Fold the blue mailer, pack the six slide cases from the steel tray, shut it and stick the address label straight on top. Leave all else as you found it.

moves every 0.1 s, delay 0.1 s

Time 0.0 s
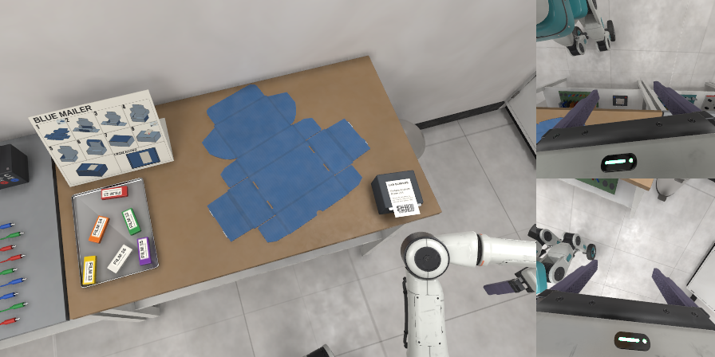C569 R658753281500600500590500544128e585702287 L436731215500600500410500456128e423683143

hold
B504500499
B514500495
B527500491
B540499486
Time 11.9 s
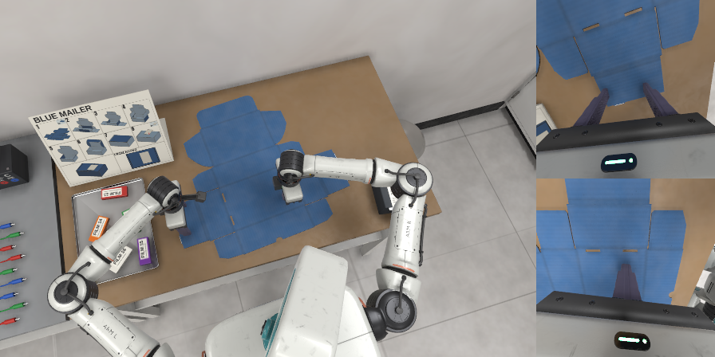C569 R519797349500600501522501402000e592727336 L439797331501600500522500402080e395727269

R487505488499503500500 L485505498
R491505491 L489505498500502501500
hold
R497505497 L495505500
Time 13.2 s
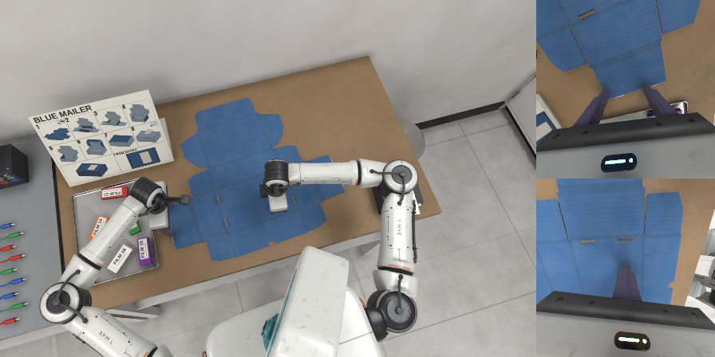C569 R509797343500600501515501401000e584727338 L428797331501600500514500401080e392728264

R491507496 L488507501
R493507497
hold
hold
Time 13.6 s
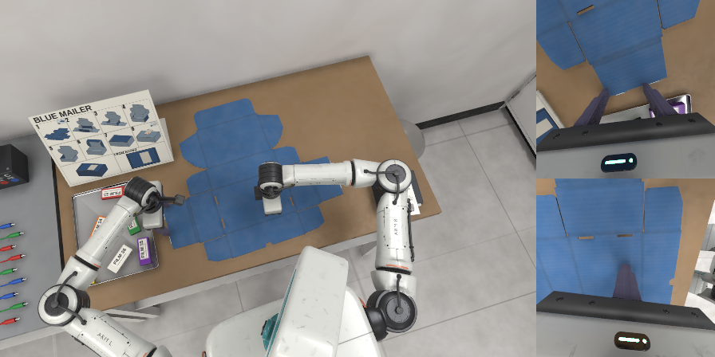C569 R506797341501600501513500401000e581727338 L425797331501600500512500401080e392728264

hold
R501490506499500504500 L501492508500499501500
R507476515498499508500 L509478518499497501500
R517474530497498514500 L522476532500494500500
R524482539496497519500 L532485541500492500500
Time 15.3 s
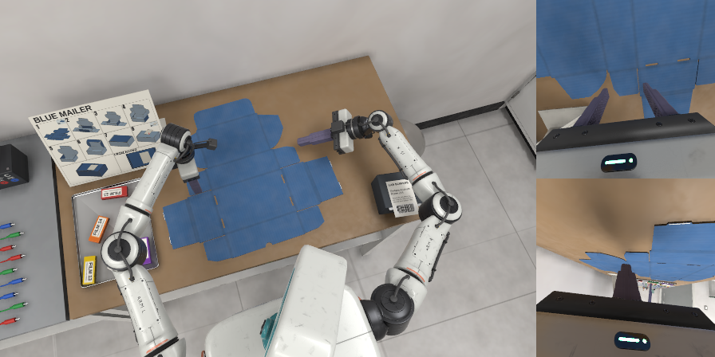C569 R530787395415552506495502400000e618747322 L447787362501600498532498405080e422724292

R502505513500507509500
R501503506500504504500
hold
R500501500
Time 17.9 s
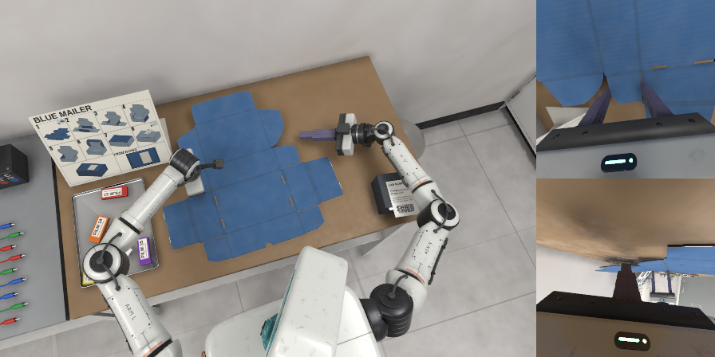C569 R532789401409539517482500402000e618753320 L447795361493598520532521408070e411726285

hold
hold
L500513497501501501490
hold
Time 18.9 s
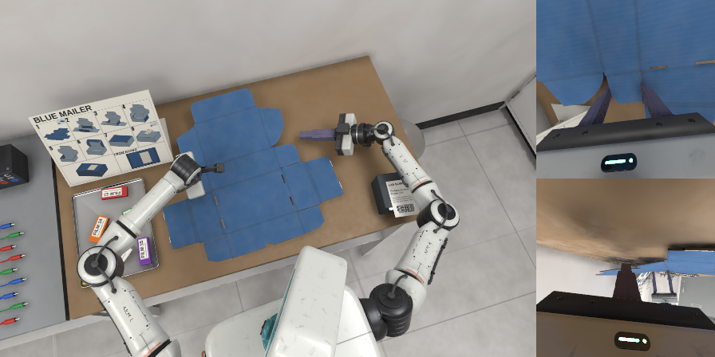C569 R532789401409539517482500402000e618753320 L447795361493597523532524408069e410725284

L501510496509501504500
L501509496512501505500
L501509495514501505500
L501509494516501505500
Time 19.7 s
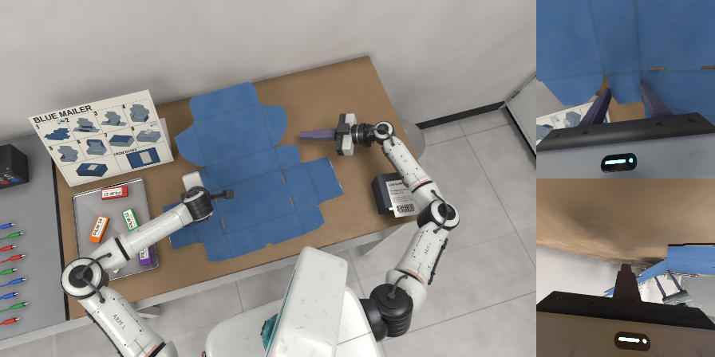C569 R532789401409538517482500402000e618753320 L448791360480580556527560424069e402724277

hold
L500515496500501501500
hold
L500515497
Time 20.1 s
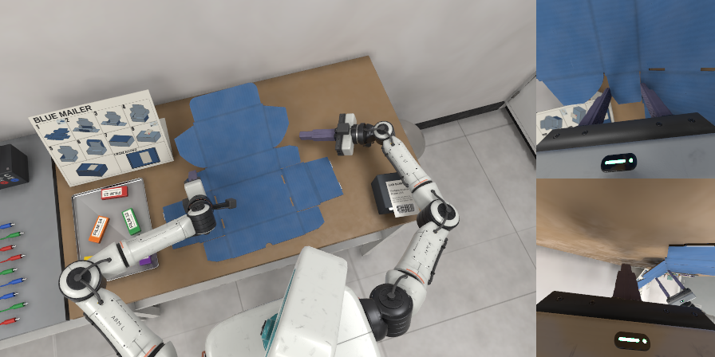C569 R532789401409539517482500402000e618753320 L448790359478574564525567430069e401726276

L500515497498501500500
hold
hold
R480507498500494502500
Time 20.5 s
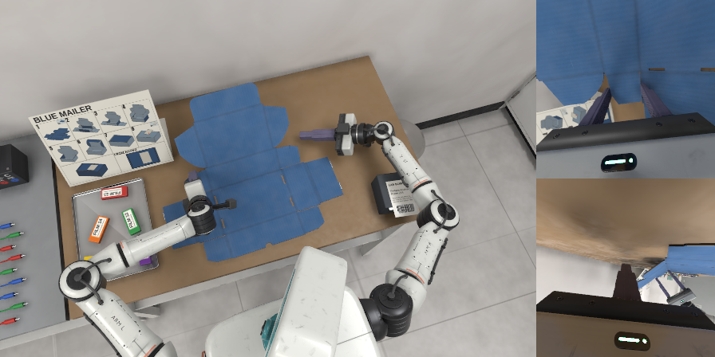C569 R532789401409539517482500402000e618753320 L448790359478574564525567430069e401726276

R460512495500489503500
R452511494500487503500
R456505495500488503500 L500515497498501500500
R457503496500488503500 L500514498494501499500
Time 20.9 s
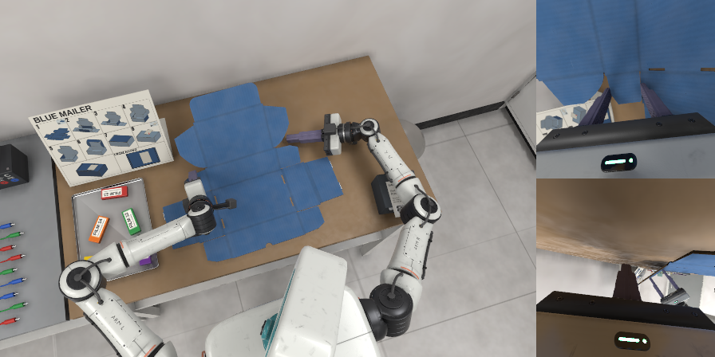C569 R519792400406535505495500400000e606757326 L448790359478574564525567430069e401726276

R460503496500489503500 L500513499490501497500
R475502497500494502500 L501512499488501497500
L501509499489501498500
R501500501 L502507498493501499500
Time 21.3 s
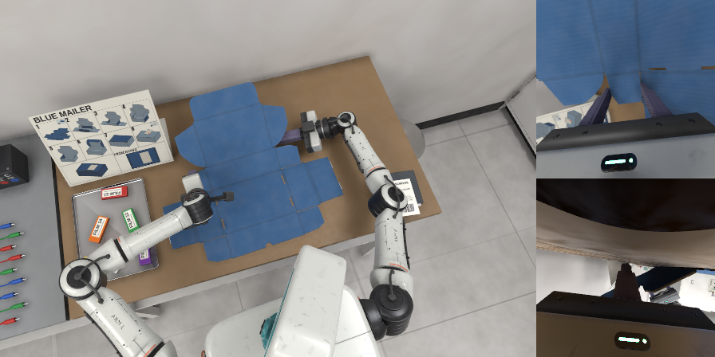C569 R503793397405531491510500400000e587758333 L448791360482582554527557423069e402724277

hold
hold
hold
hold
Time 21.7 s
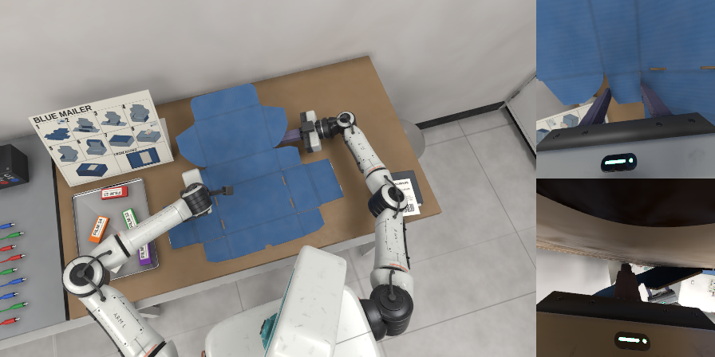C569 R503793398405531491509500400000e588758333 L448792360483585549528552419069e403724278

hold
L501502498500501500514
L501499497
L501498497
L502496496501501498500
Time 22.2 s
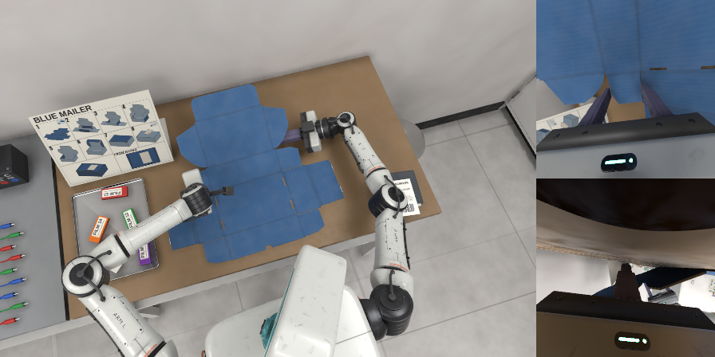C569 R503793398405531491509500400000e588758333 L448790359483585549527552419080e403723278

L508490489500502493500
L515482483499504487500
L520488483499506479500
L523500486498507471500e476516470
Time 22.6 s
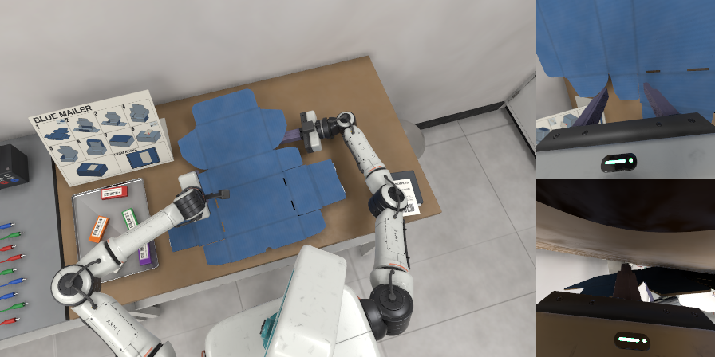C569 R503793398405531491509500400000e588758333 L453785354497587549531547417083e399722273

L524506488497508468500e478523470
L525504489498509467500e482527471
L525504488498509467500
L524502488498508467500
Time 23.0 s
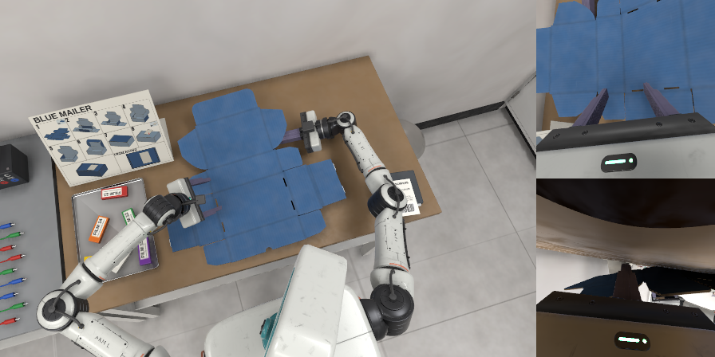C569 R503793398405531491509500400000e587757333 L464787348543579543538527412083e390731261

L523501488498508468500
L521501488498508469500
R500500500500499500500 L518500490498507472500
L514499492499506478500
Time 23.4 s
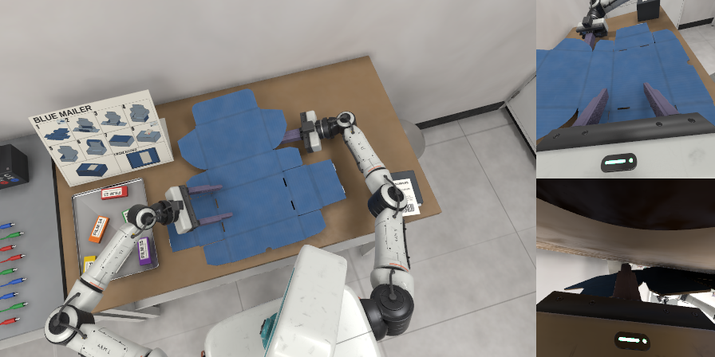C569 R503793398405531491509500400000e587757333 L473788343579552534536506407083e388746253

L509499494500504487500
R500500500 L504499497500501494500
L501499499500500498500
hold
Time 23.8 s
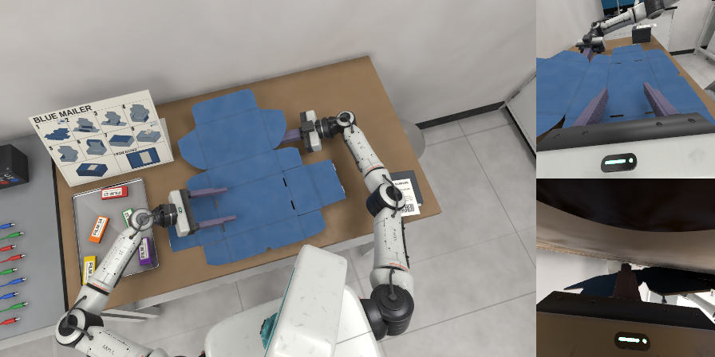C569 R503793398405531490510500401000e586757333 L476787341588538530532500405083e390755251

hold
L502505497500500500460
L503508495500500500460
L503510494500500500460
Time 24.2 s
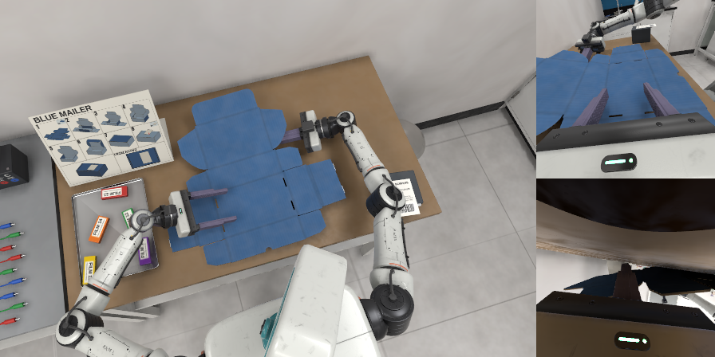C569 R503793398405531490510500401000e586757333 L477788341588538530532500405083e390756251

L503510495500500500460
L502512497500500500460
L501515499500500500460
L500516500500500500460
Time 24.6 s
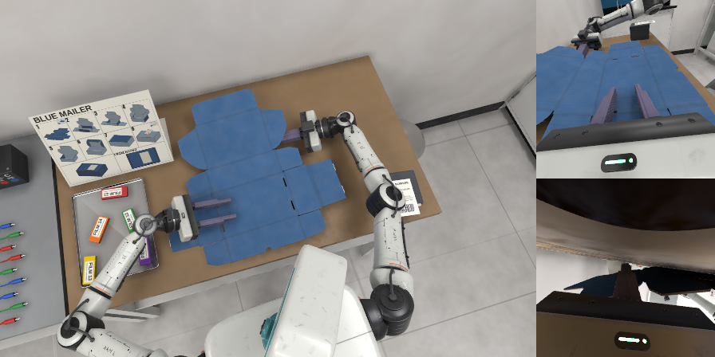C569 R503793398405531490510500401000e586757333 L477793339588537530532500405032e390758249

R501498499 L499516499499500500479
R505486492500498500500 L499515498
R509474483500495500500
R510469477500493500500
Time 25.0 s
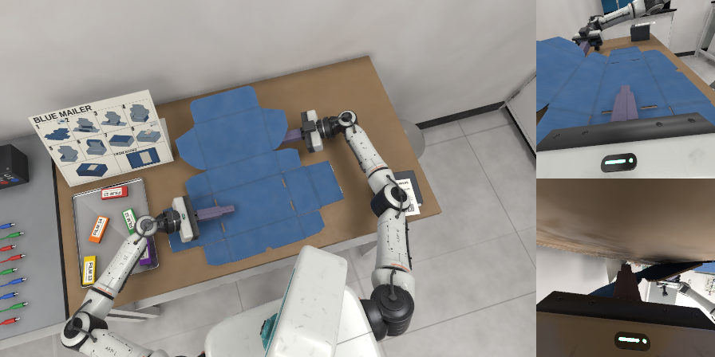C569 R505789395406531489512500401000e589756332 L478794339589535531532501405000e391760249

R509469473500492500500
R510473468500491500500
R511480465499491500500
R510488462499492500500e526495490
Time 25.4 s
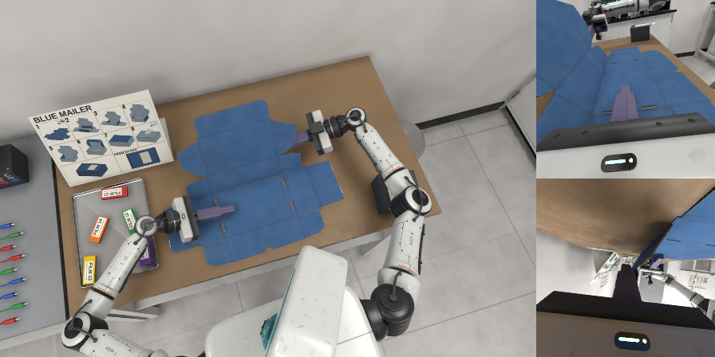C569 R509777382408532478523501403000e602753330 L478794339589534531532501405000e391761249

R508495460499493501500e527497487
R507504461499495501500
R507511464500497500500
R507516471
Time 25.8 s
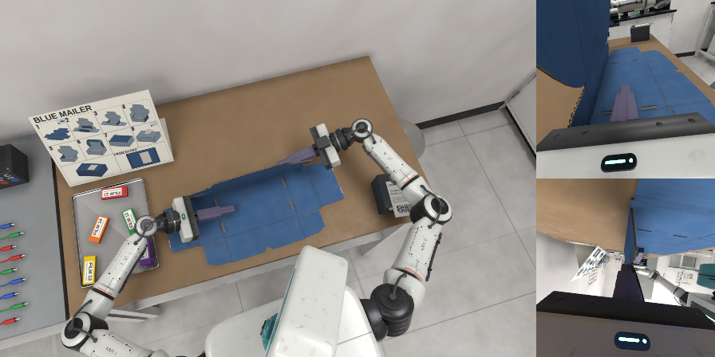C569 R513776366409531471531500405000e614752324 L478794339589534531532501405000e391761249

R505517478
R503512488499499500500 L499515498
hold
R500503499
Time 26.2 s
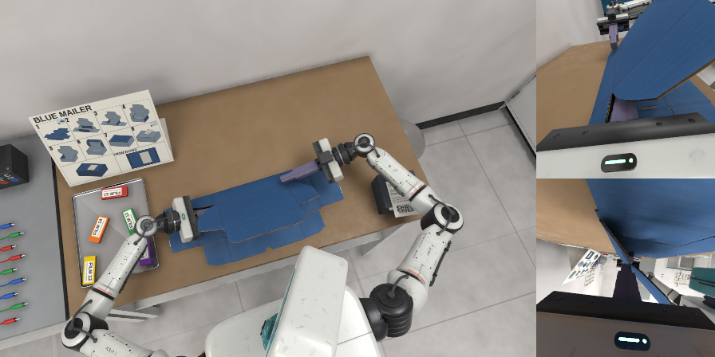C569 R515781358410531471531501405000e621753318 L478794339589534531532501405000e391761249

R500503499
hold
R500503499
hold
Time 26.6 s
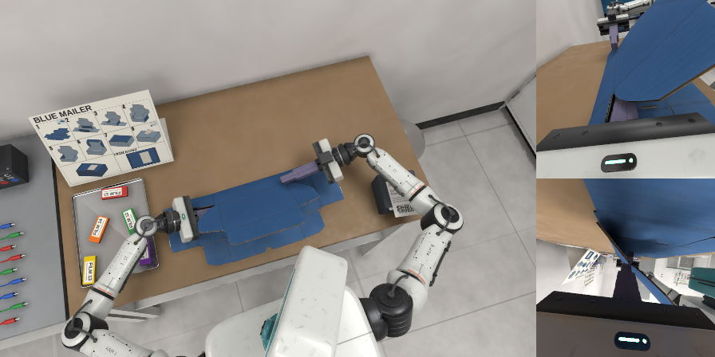C569 R515781358410531470531501405000e621753318 L478794339589534531532501405000e391761249

R499501501
R495492513
R491483527
R489483536
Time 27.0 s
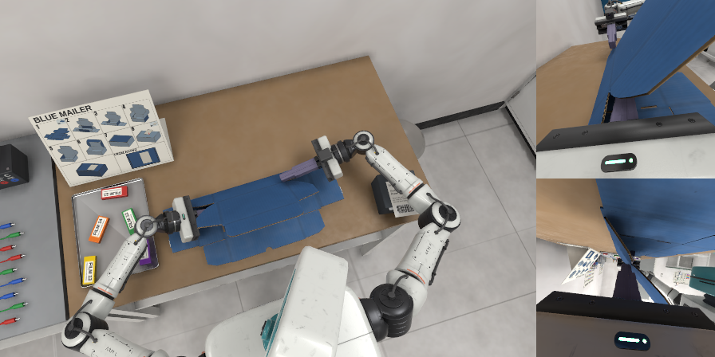C569 R514778361410531470532500405000e619753319 L478794339589534531532501405000e391761249

R489490537500502500500
R492497534500504500500
R496502531500505500500
R498507530500506500500
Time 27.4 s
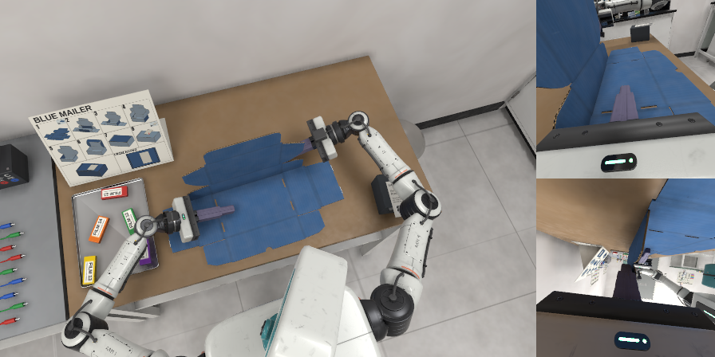C569 R511775375409531472529500404000e607752327 L478794339589534531532501405000e391761249

R500511528500506500500
R510515522
R522518516500502499500
R532520508
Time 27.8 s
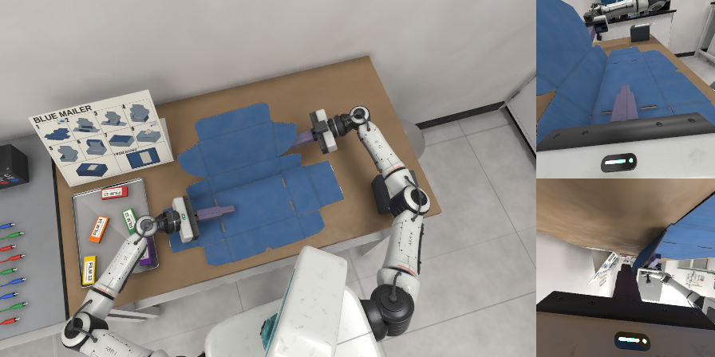C569 R513780386407531478524500403000e601753330 L478794339589534531532501405000e391761249

R535519502500500500500
R525513501
R511507500500499500500
hold
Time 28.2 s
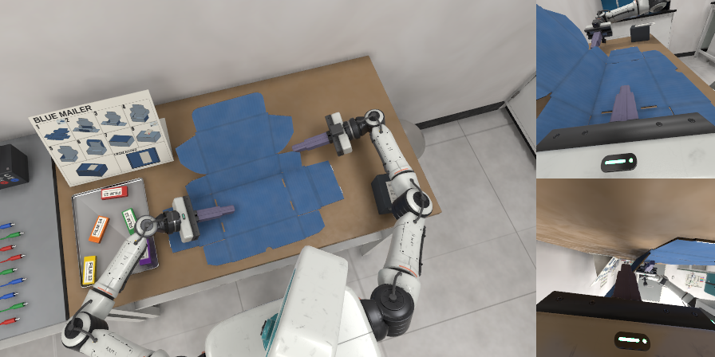C569 R526786387407531478523500403000e603754329 L478794339589534531532501405000e391761249

hold
hold
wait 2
R499502502
hold
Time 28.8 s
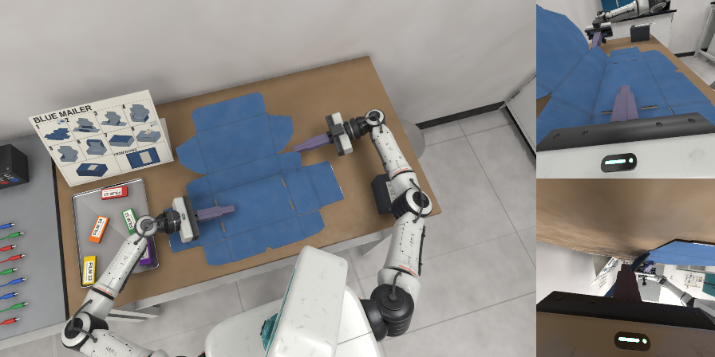C569 R526786386408531478524500403000e602754329 L478794339589534531532501405000e391761249

hold
hold
R498516492500496500500
R498529482500492500500
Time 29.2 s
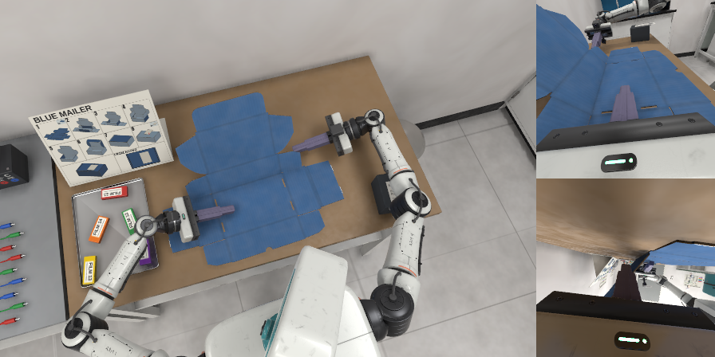C569 R526787386408531477524501403000e602754329 L478794339589534531532501405000e391761249

R501517476
R504496473500498500500e536498485
R501486471e540493482
R492486470e531495484
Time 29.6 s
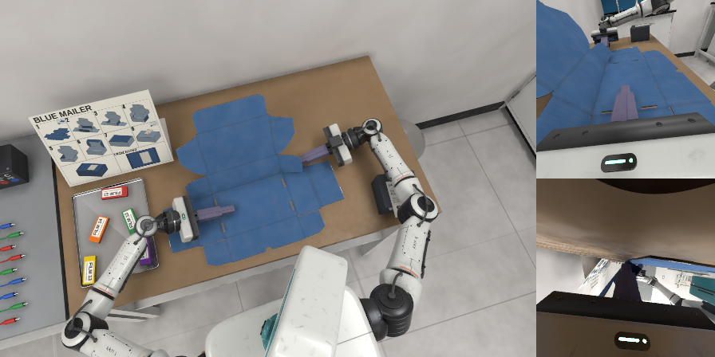C569 R526791375409531471531501405000e607757326 L478794339589534531532501405000e391761249

R482487473499499500500
R474492479
R469500490
R468506499
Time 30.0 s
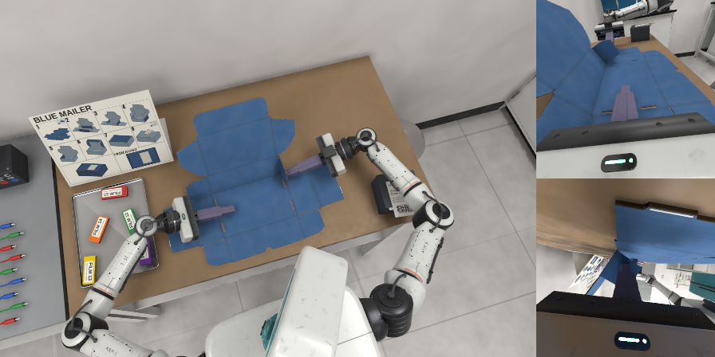C569 R517787365410531471531500405000e616755321 L478794339589534531532501405000e391761249

R475509506
R483509509
R491506507
R496503503
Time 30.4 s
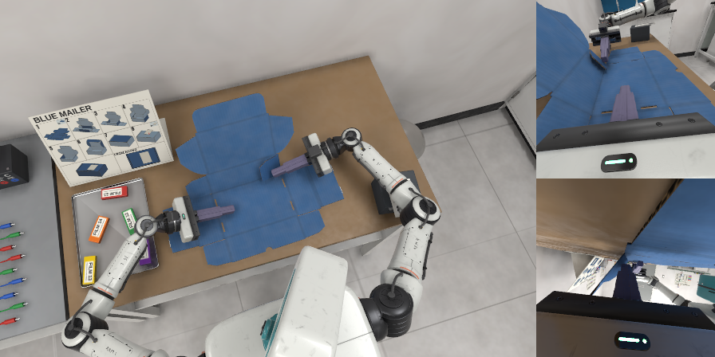C569 R508789367410531470532500405000e609758324 L478794339589534531532501405000e391761249

hold
hold
R523492492501500497540
R546483483502500493540
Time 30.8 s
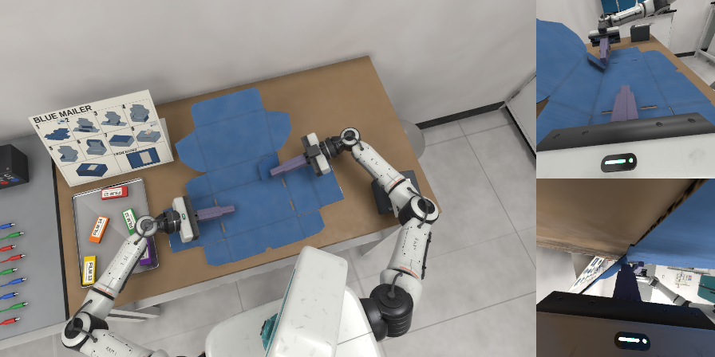C569 R508789367410531470532500405000e608758325 L478794339589534531532500405000e391761249

R554481479504501487540
R545485475505500483540
R524487464507499478540
R504488452508499474524
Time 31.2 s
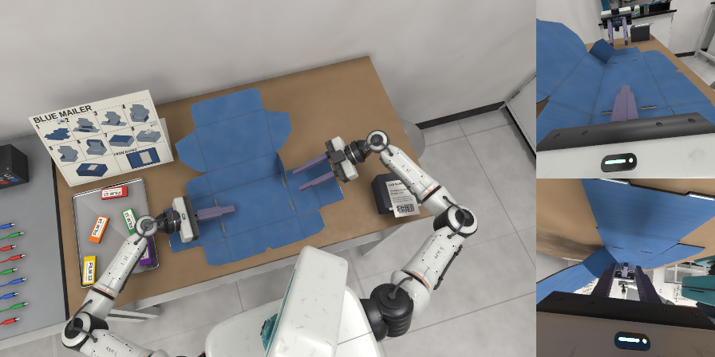C569 R529782356418551474531500405055e626747315 L478794339589534531532501405000e391761249

R493488444508499472500
R489489444508500472500
R484493449508500473500
R478499456508500475500e458483540
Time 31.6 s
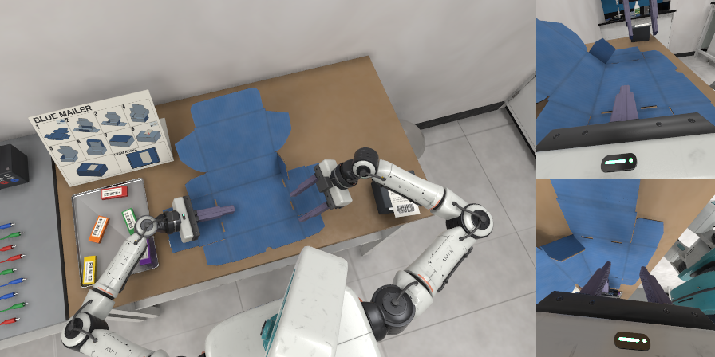C569 R525777332446583483531500405068e630737313 L478794339589534531532501405000e391761249

R468509465509500478500
R460517473509500480500
R454522477508501481500
R452523480508501483500
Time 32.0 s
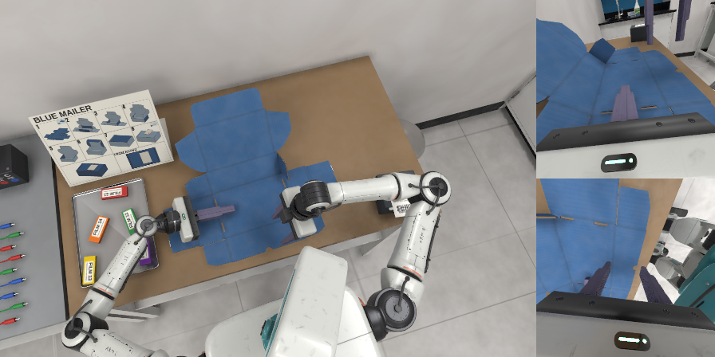C569 R511781318477597496531503405068e605730332 L478794339589534531532500405000e391761249

R458520483507501486500
R467516486506501489500
R480510492503500494500
R491505497501499498500
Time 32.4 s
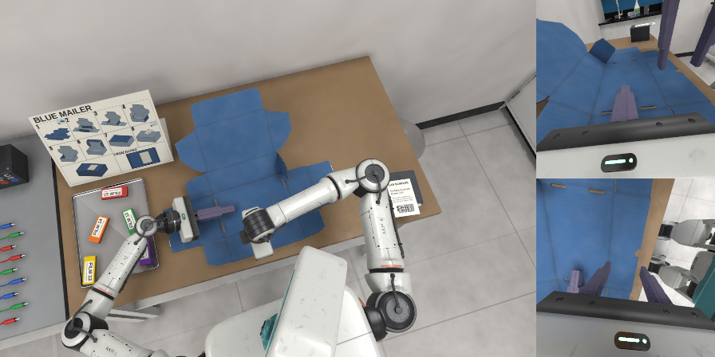C569 R495789311497600506531507405068e567726339 L478794339589534531532500405000e391761249

R498502500500500500500
R499501501
hold
hold
R499511501 L498518498
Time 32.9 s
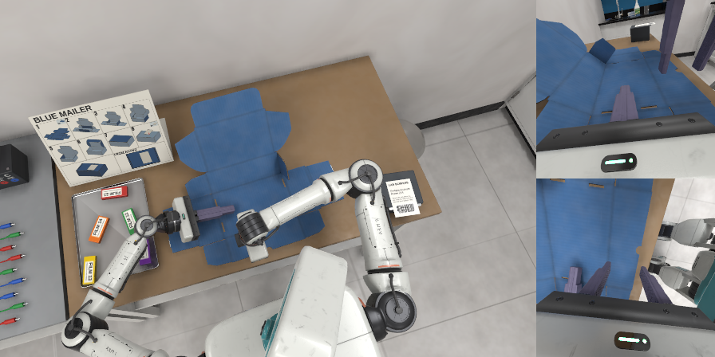C569 R494790311498600507531507405068e563726338 L478794339589534531532501405000e391761249

R498520502 L497520497
R499520502 L496523497
R499514502 L495525497
R498507506 L496526497497500505500
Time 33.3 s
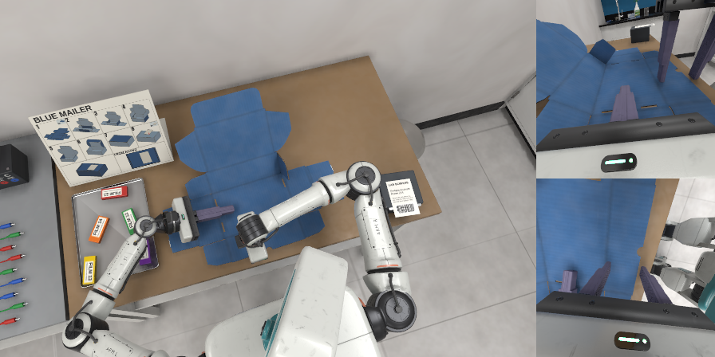C569 R493796311498600507531507405068e563730338 L477794339589533531532501405000e392761249

R496503509
R496502512 L497526497
R496502512
R496501512
